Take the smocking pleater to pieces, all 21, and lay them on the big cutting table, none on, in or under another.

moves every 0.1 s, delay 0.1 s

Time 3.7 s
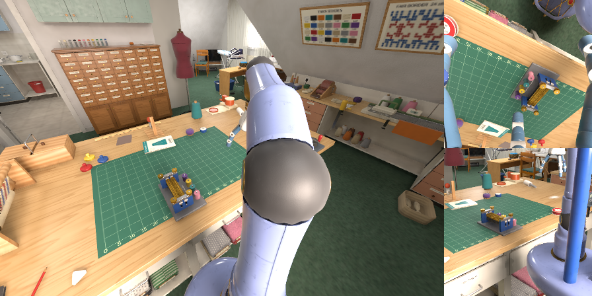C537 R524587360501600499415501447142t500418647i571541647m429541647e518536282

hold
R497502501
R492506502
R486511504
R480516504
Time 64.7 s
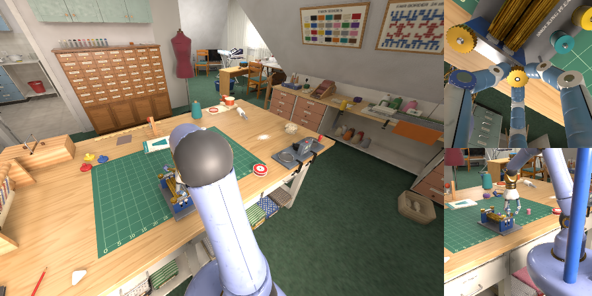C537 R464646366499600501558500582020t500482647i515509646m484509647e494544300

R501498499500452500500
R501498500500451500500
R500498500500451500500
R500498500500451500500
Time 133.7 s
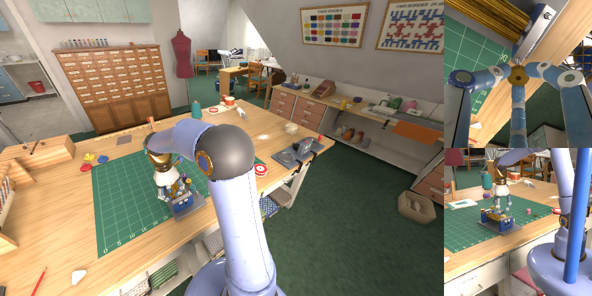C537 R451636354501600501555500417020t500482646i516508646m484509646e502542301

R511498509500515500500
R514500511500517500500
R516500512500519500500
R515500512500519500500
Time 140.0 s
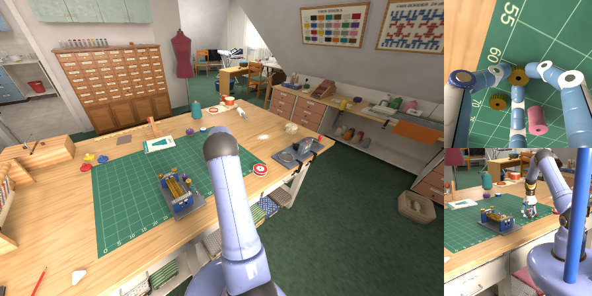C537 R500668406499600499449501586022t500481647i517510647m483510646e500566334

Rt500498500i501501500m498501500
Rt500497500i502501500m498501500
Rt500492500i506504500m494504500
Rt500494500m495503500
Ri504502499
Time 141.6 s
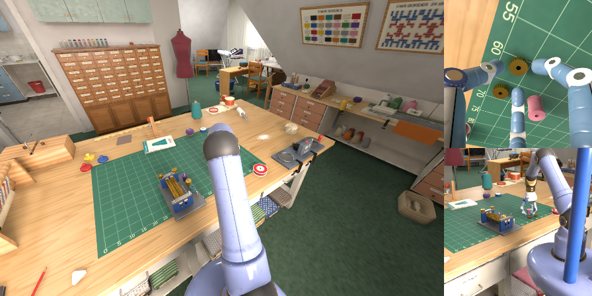C537 R500660406499600499452500588038t500473647i524514647m477514646e500562331

R488485499500519500500
R487489500500520500500
R488490500499519500500
R488491500499519500500
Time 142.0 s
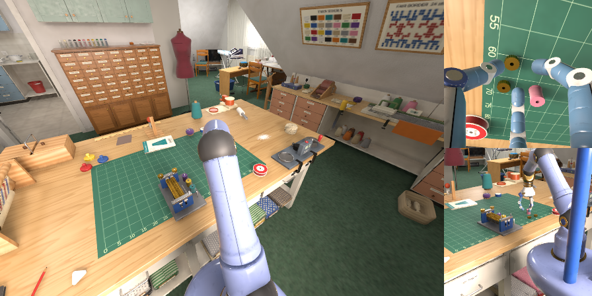C537 R495654406499600499478500598038t500473647i524514647m477514646e496561329

R488491500500519500500
R487491500500519500500
R487491500500519500500
R487492500500519500500
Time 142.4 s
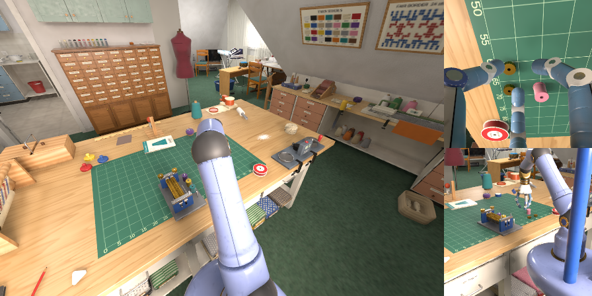C537 R490650406499600499506501600038t500473647i524514647m477514646e492561328

R488492499500519500500
R488491499500519500500
R489490500500519500500
R488491499500520500500
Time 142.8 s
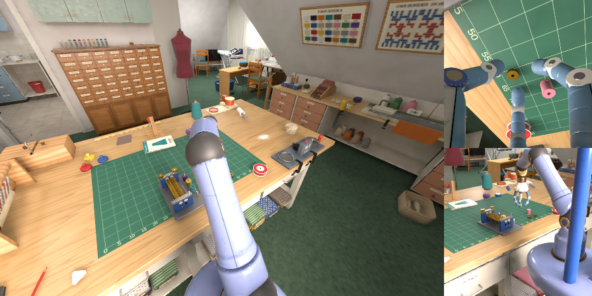C537 R485646406499600500534500594038t500473647i524514647m477514646e489561326

R488491499500519500500
R488490499500519500500
R488491499500519500500
R488492499500519500500e489503497
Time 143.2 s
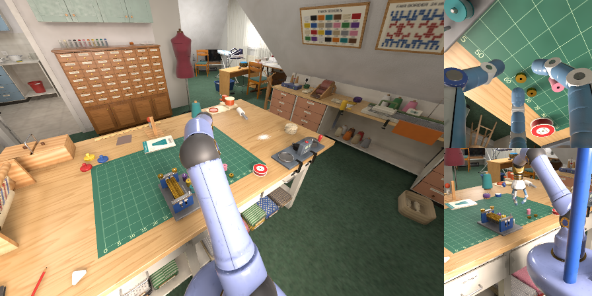C537 R480642406499600500560500580038t500473647i524514647m477514646e486562325

R487493499500519500500
R487494499500519500500
R487494499500519500500
R487495500500519500500
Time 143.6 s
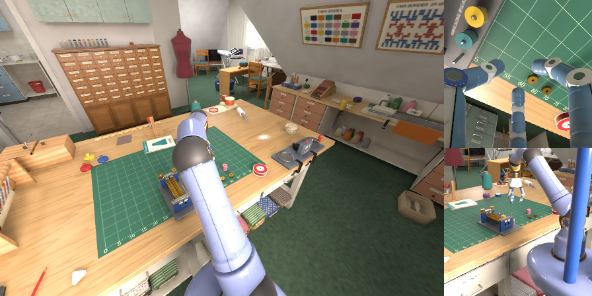C537 R475639405499600501580500559038t500473647i524514647m477514646e482563324

R486497499500519500500
R485497499500519500500
R484498498500519500500
R484500498500519500500
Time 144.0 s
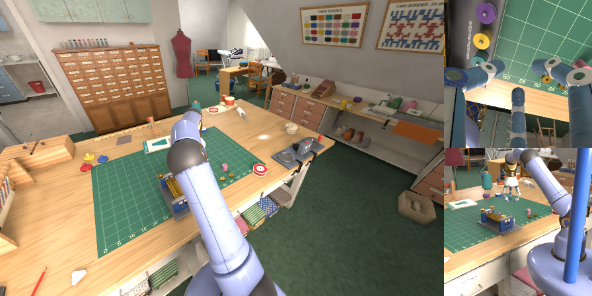C537 R469637405499600501594500534038t500473647i524514647m477514646e478565323

R485501498500519500500
R485500497500519500500
R485500497500519501500
R485500497500519500500
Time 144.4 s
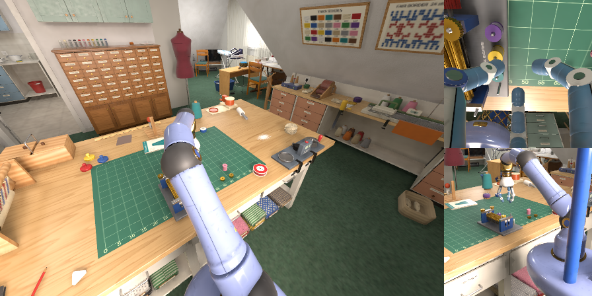C537 R463638403500600501600500506038t500473647i524514647m477514646e475567323

R485500498500519500500
R484499498501519500500
R484499498500519500500
R484500498500519500500
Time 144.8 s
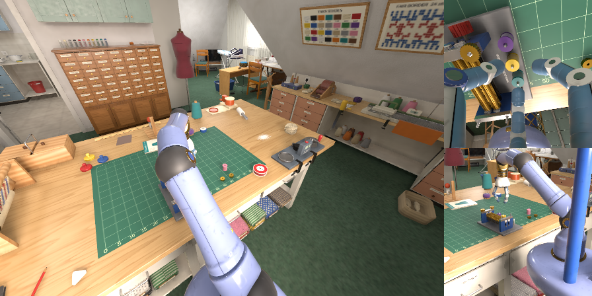C537 R456637402500600502597500477038t500473647i524514647m477514646e471570322

R484500498500519500500
R485500497500519500500
R485500497500519500500
R485499498500519501500
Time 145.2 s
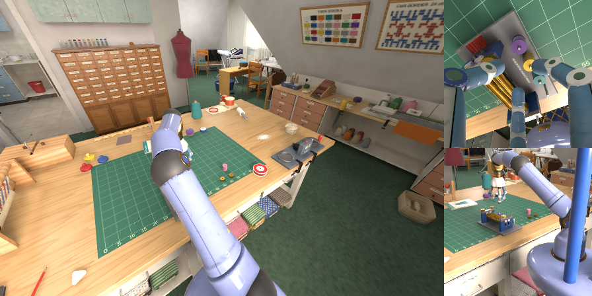C537 R450638400501600501587500450038t500473647i524514647m477514646e468572322

R485499498500519500500
R485500498500519500500
R485502498500519500500
R489504499500519500500
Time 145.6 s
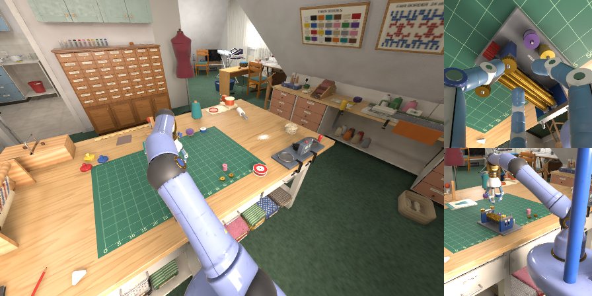C537 R443637399501600501569500428038t500473647i524514647m477514646e465575322

R494507499500518500500
R498509500500515500500
R501508501500511500500
R501505501500507501500
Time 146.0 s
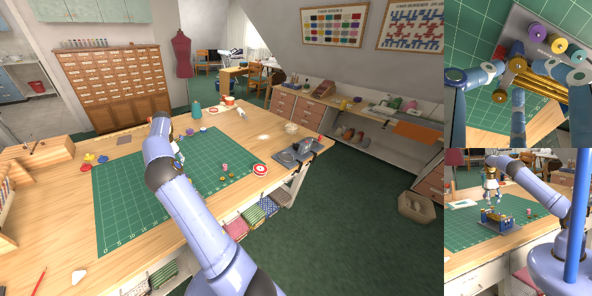C537 R441641399501600501549500413038t500473647i524514647m477514646e464578322

R501505500501504501500
R500506500
R500506500
R500506500
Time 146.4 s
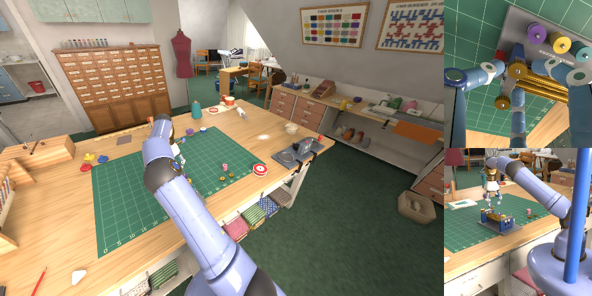C537 R441643399501600502545501411038t500473647i524514647m477514646e463578321

R500505500
R500504500
R500503500
R500502500
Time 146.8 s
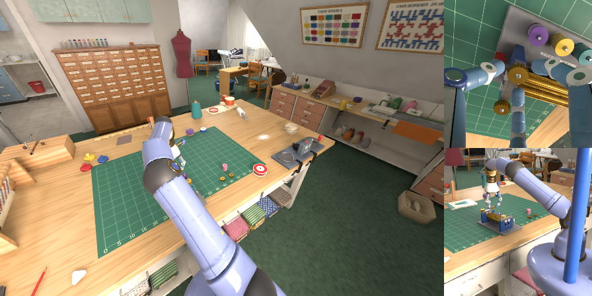C537 R441645399501600501545501411038t500473647i524514647m477514646e463578321

Re497504500
hold
hold
hold
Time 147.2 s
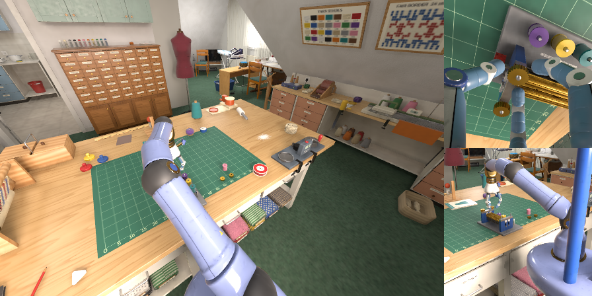C537 R441645399501600502545501411038t500473647i524514647m477514646e462579321

R501501500
R500502499
R500501499
hold
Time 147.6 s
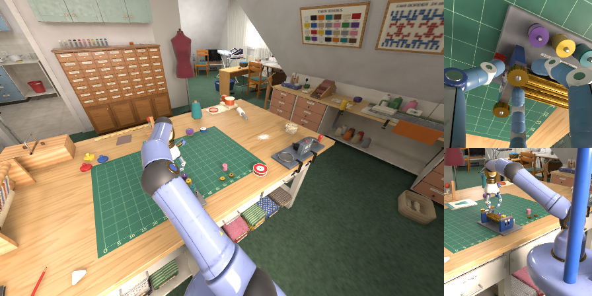C537 R441646399501600502545501411038t500473647i524514647m477514646e462579321

hold
Rt500506500i495497500m504498500
hold
Ri495497500m504498500
Rt500506500i495497500m504497500
Rt500506500i495497500m504497500
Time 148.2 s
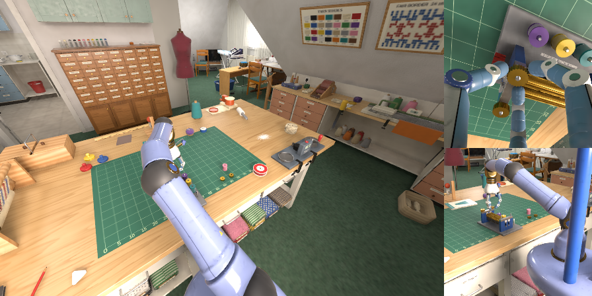C537 R441646399501600502545501411028t500479647i519511647m480512646e462579321

Rt500501500i495497500
Ri499500499m504498500
Rm504498500
Rt500508497i492496496m505497497
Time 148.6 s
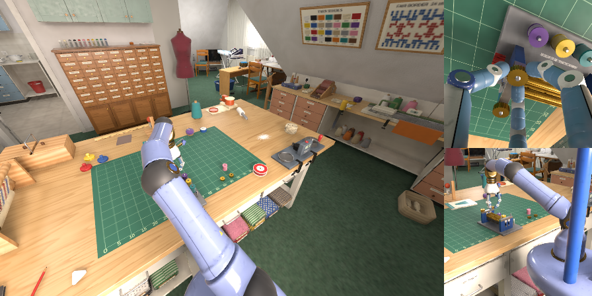C537 R441646399501600502545501411022t500481647i517510647m484509647e462579321

Rt500513495i486492494m510494495
Rt500513495i485491493m510494494
Ri487492494
Rt500512495i486492493m511493494
R500499499499496500500t500514494i484491492m514492492
R500499499499489500500t500515493i482490490m515491491
R500499499500481500500i483490491
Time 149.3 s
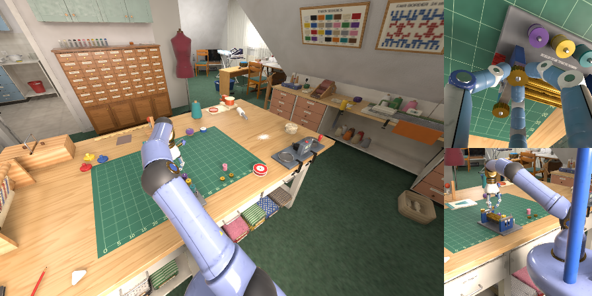C537 R441646399501600501549500413020t500482647i516509647m484509646e462579321

R500499499500473500500
R500499499500464500500
R500499499500457500500
R500499499500454500500
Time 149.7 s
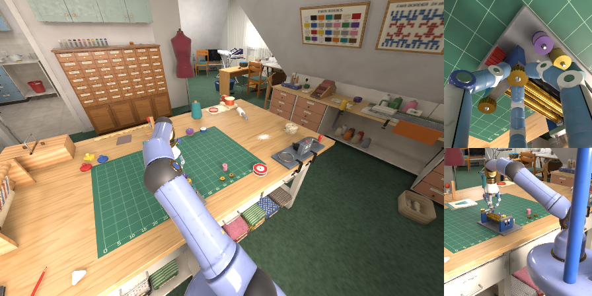C537 R441646399500600502581500442020t500482647i515509647m484509646e464577322

R500499499500453500500
R500499499500456500500
R500499499500461500500
R500499499500468500500
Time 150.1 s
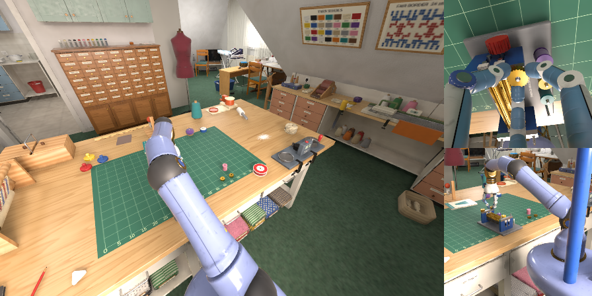C537 R441646400500600502600500503020t500482647i516509647m484509646e466575323

R500499499500475500500
R501499499499484500500
hold
hold
